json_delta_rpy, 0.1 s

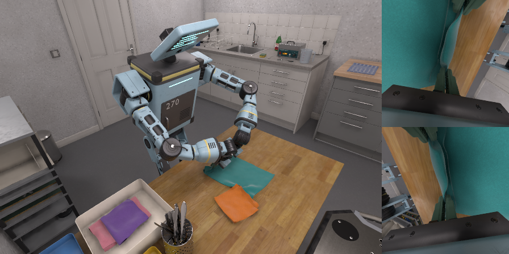R 348 8 787, -48 -1 -88, 88 2 -48, 4. L 344 133 787, -48 0 -88, -88 -1 48, 4. Base. Camera 917 -710 1651, -61 58 -54, 71 70 -4

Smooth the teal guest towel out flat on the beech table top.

{"right": {"position": {"x": 1.3, "y": 0.3, "z": -0.3}, "rotation": {"roll": 0.9, "pitch": -0.8, "yaw": 1.7}, "grip": 0.00}, "left": {"position": {"x": 0.4, "y": 0.3, "z": -0.4}, "rotation": {"roll": -0.2, "pitch": -0.7, "yaw": -0.5}, "grip": 0.00}}
